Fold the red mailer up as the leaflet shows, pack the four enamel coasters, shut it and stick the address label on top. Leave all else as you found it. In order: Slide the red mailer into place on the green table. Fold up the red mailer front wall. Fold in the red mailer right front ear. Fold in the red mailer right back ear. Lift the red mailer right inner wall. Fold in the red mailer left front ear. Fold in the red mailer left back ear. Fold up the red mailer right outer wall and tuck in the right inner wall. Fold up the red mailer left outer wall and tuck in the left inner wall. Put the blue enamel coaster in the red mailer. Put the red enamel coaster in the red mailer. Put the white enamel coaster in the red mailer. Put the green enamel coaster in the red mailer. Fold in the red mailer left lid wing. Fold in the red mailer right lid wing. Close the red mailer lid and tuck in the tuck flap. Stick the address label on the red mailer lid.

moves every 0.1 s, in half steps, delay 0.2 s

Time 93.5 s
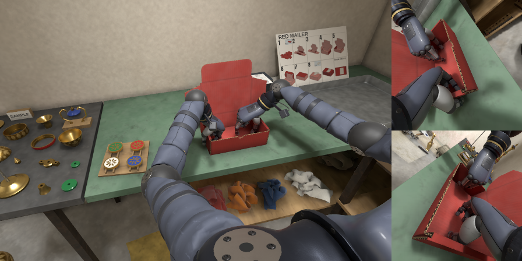C539 R545648430496599514401498488029t515516624i515576626m506544574r490540567l479539560e613605364 L508647414473596504412477458011t514476623i518446621m506455563r489454560l478458550e476605332

Lm500500506
Li499496501m500501504r500501501l500501506
Li499496501m500500502l500500505
R501486503t497502500 L494498504t500499500i499495501m500500502
R498442499 L492484503i499494501r500502502
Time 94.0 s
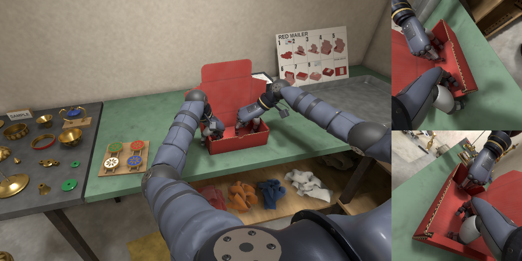C539 R545648430496599514401498488029t515516624i515576626m506544574r490540567l479539560e613605364 L508647414473596504412477458024t515482624i516429625m506456573r490458564l479461560e476605332

R494402498t499501500 L493480502
R498388493 L497486497i500497500r500502501l501500499
R502416494t501498500 Li500499500r500502500l501500498
R506462500
R507488505t501494500 Ll500500498
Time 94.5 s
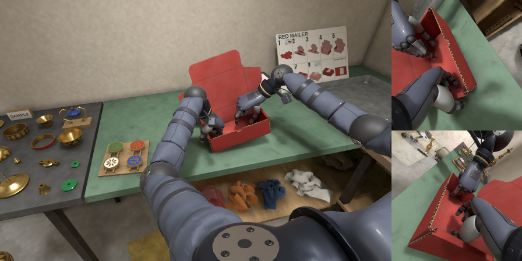C539 R544631429496599513401497488023t513522624i515576626m506544574r490540567l479539560e615600366 L508644415473596504412477459026t515481624i515424626m506456574r490459567l479461564e475604332

Rt501493500 Li501500500l500500498
Rt500492500
Rt500491500 Li500501500r500503498l500500498
Rt499491500
Rt499490500
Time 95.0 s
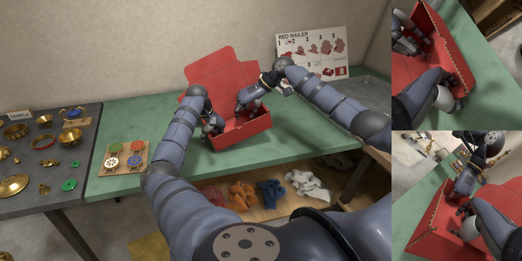C539 R544627429496599513401498488023t515522624i515576626m506544574r490540567l479539560e614598367 L509643415473596504412477459025t515481624i515425626m506456574r490459567l479461561e476604333

hold
Rt499491500 Li500499500
R510494502t499492499
R509504504t499492499 Lr501502498
R509520504
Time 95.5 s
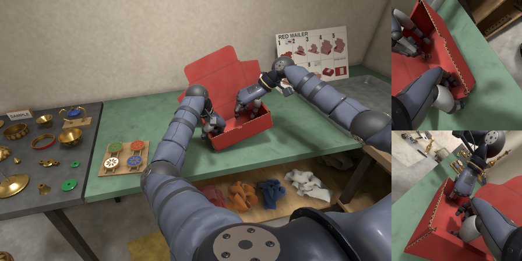C539 R543627428496599513401498488027t515518625i515576626m506544574r490540567l479539560e614598367 L509643415473596504412477459025t515481624i515426625m506456574r490460566l479461560e476604333

R509534504 Li500498500
R509544504 Lr500502499
R509548504 Li500497500
R509548504t500497500
R507542503
